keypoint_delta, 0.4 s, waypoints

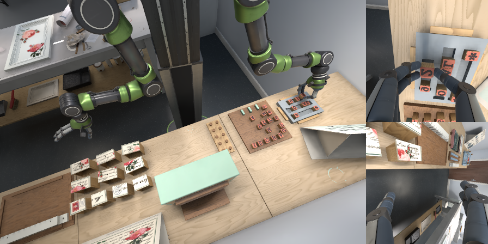R -624 716 306, -67 65 -36, -57 -76 -31, 126, tips 0 -75 146, 12 74 147, -12 74 147. L 659 880 602, -1 100 4, 33 4 -94, 23, tips 0 20 145, 12 -20 147, -12 -20 147. Base. Camera 1799, -9 89 45, 100 10 0

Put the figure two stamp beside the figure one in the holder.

R500500500500500500499500500i500500500m500500500 L500507494495499523505498496t500492498i500508498m500506498
